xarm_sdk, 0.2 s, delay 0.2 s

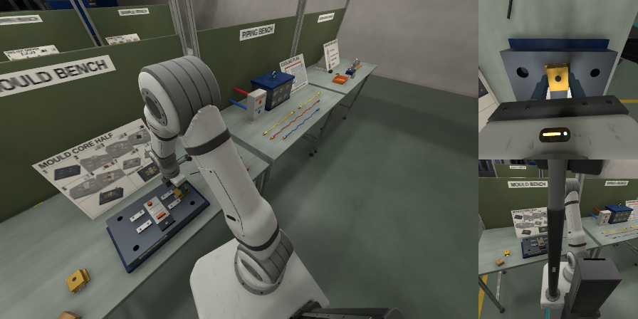R 474 158 88, -1 0 -100, -92 -39 0, 40. Base. Head -29 47. Camera -7 112 714, 60 -33 -73, -48 -88 0
arm.set_servo_cartesian([473.5, 157.7, 88.0, 179.8, 0.4, -66.8])
arm.set_gripper_position(306)
base.move(0.0, 0.0, 0.0)
head.move(-28.7, 46.9)

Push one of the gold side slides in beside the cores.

arm.set_servo_cartesian([473.9, 162.1, 87.8, 180.1, 0.2, -66.9])
arm.set_gripper_position(11)
head.move(-28.6, 47.0)
